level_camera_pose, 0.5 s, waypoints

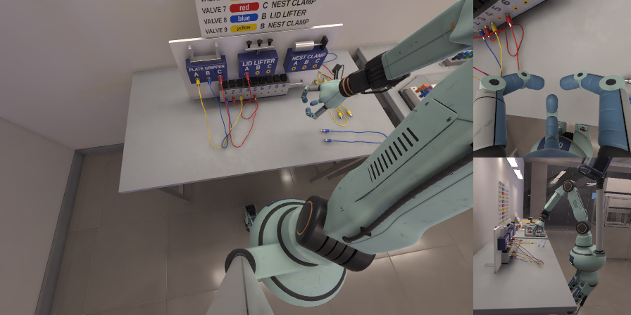R 279 503 424, -37 88 30, 71 48 -52, 25, tips 0 -20 133, 18 10 132, -18 10 133. Base. Head -9 68. Camera 661, 0 93 37, 100 0 0
R570626356463588530571548448025t500500500i500500500m500500500 B500500500 E500500

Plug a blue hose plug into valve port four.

R612638352441581502581559492025
